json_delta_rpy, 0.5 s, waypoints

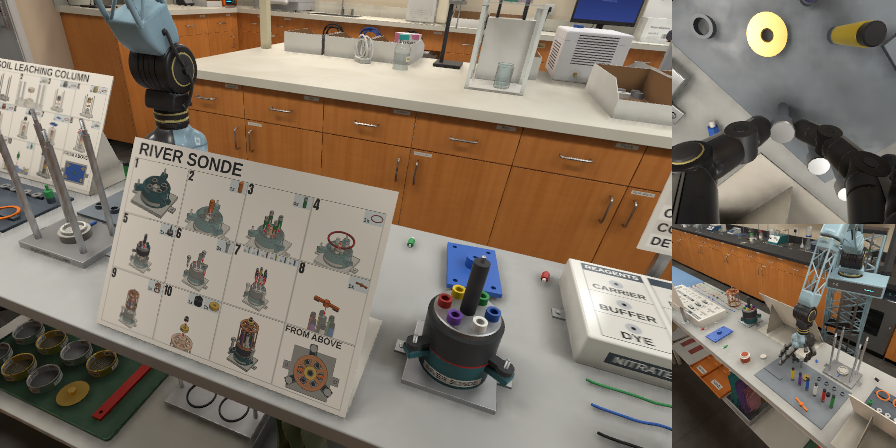R 686 -48 72, 0 0 -100, 50 -87 0, 19, tips 0 -24 175, 30 110 169, 0 18 177, -30 109 168. Base. Camera 3 -413 480, 86 6 -51, 11 -99 6

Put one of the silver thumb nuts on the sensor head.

{"arm": {"position": {"x": 0.2, "y": 0.0, "z": 22.5}, "grip": 0.03, "thumb": {"thumb_x": 0.0, "thumb_y": 9.7, "thumb_z": -3.3}, "index": {"index_x": 0.0, "index_y": -11.5, "index_z": 6.4}, "middle": {"middle_x": 0.0, "middle_y": -15.6, "middle_z": -5.5}, "ring": {"ring_x": 0.0, "ring_y": -14.3, "ring_z": 8.4}}}
